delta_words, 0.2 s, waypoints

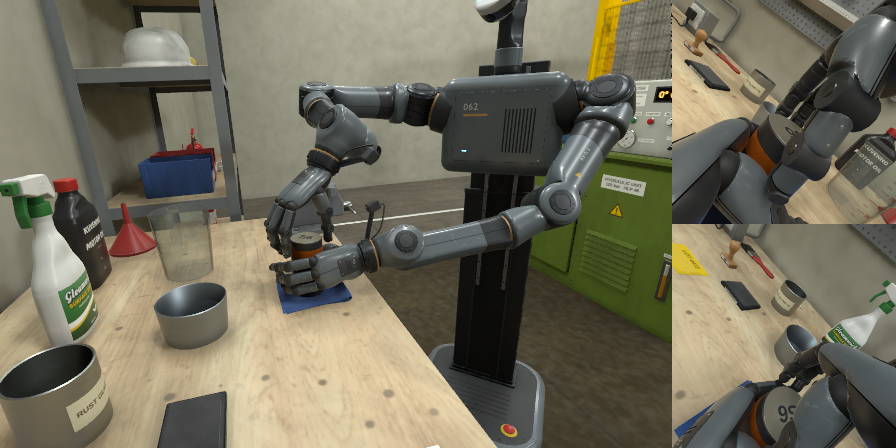R -67 249 634, 0 100 1, -80 0 -60, 78, tips 17 -2 123, 28 92 125, 6 92 125, -16 89 121. L -101 302 657, -85 23 47, 48 0 88, 62, tips 17 -4 123, 27 -89 125, 6 -78 125, -15 -78 121. Camera 355, -1 32 95, 100 4 0

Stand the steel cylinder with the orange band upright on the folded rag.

R right 0 tipaway 0 open 1t500500500i500502500m500502500r500504500 L right 1 down 3 near 2 ccw 1 open 34t500519497i501482498m500472500r497472500
